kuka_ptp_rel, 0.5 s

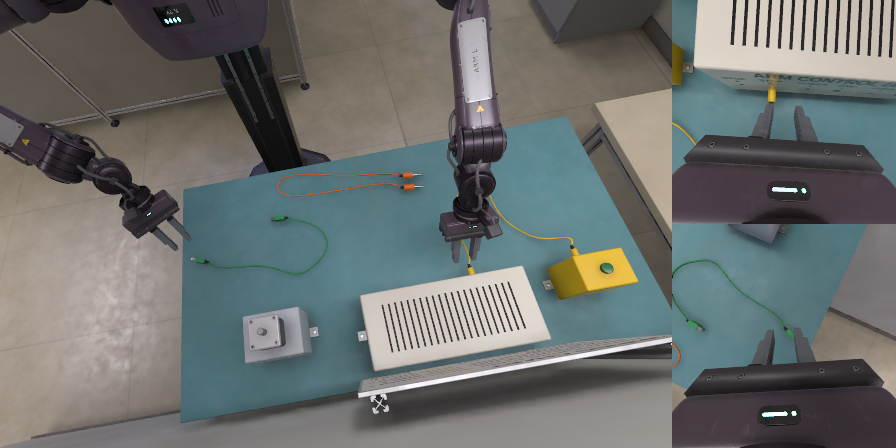R joints 86 67 -122 120 -27 -26 97, 451 -196 134, 44 25 -86, 49 -87 1, 27. L joints 78 62 -111 69 -29 0 100, 609 472 102, 49 -1 -87, -2 -100 0, 30. Torso joints 839. Base. Camera 789 204 873, -38 -2 -92, 16 98 -9

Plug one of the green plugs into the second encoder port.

R: PTP_REL {A1 0.42, A2 -31.86, A3 3.46, A4 -11.48, A5 -20.52, A6 11.57, A7 -0.08}
L: PTP_REL {A1 -0.36, A2 12.19, A3 0.68, A4 31.13, A5 4.48, A6 -16.64, A7 -1.99}
